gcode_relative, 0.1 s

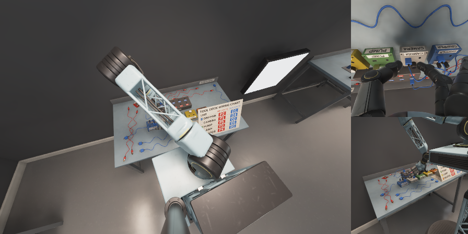R 500 18 963, 48 2 -87, 15 98 11, 35, tips 0 -30 176, 30 125 157, 0 28 178, -30 125 157. Camera 4 176 1895, 49 -21 -85, -40 -92 0

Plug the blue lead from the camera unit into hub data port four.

G91 G1 X-1.0 Y12.2 Z4.7 A1.5 B1.8 C-1.8 S35.3
